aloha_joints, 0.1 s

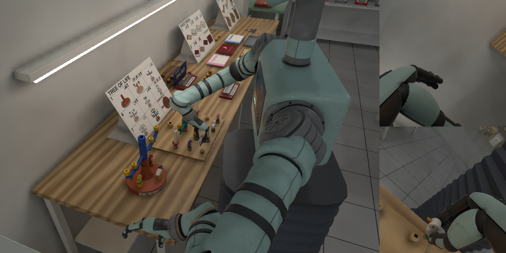R joints 13 53 -39 99 122 -122 -85, 237 -311 99, 0 0 -100, -94 33 0, 9, tips 12 26 105, 19 47 106, 4 49 106. L joints 49 74 -106 135 -3 -88 145, 348 262 206, 42 0 -91, -91 0 -42, 81, tips 13 10 103, 18 -89 104, 3 -90 105. Torso joints 444. Base. Camera 178 705 925, 9 -80 -60, -99 -11 0
[0.862, 1.291, -1.843, 2.351, -0.047, -1.544, 2.529, 1.00, 0.013, 0.010, 0.103, 0.018, -0.089, 0.104, 0.003, -0.090, 0.105, 0.227, 0.933, -0.686, 1.725, 2.129, -2.133, -1.488, 0.11, 0.012, 0.026, 0.105, 0.019, 0.047, 0.106, 0.004, 0.049, 0.106, 0.444, 0.000, 0.000, 0.000]

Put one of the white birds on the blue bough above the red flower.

[0.862, 1.291, -1.843, 2.351, -0.047, -1.544, 2.529, 1.00, 0.013, 0.010, 0.103, 0.018, -0.089, 0.104, 0.003, -0.090, 0.105, 0.249, 0.982, -0.662, 1.759, 2.207, -2.075, -1.379, 0.00, 0.015, 0.042, 0.100, 0.017, 0.036, 0.101, 0.004, 0.045, 0.104, 0.444, 0.000, 0.000, 0.000]
